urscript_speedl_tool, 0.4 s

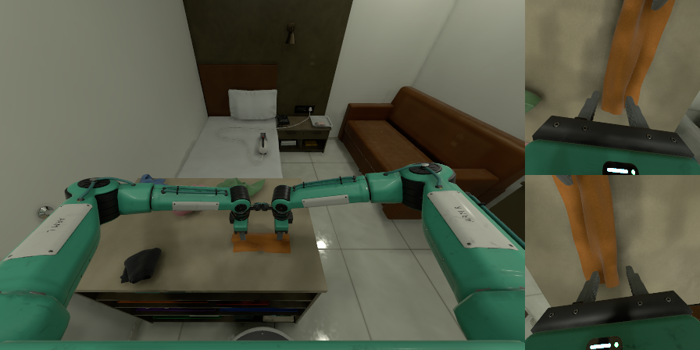R 69 666 384, 0 100 0, 0 0 100, 50. L -79 666 383, 0 100 0, 0 0 -100, 50. Base. Head 0 42. Camera 1520, 0 67 74, 100 0 0

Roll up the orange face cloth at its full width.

speedl(in_tool([-0.023, -0.011, 0.030, 0.12, 0.00, 0.00]), a=5) # right
rq_move(132) # right
speedl(in_tool([-0.024, -0.004, 0.026, -0.12, 0.00, 0.00]), a=5) # left
rq_move(136) # left
set_base([0.000, 0.000, 0.000])
set_head([0.00, 0.00])
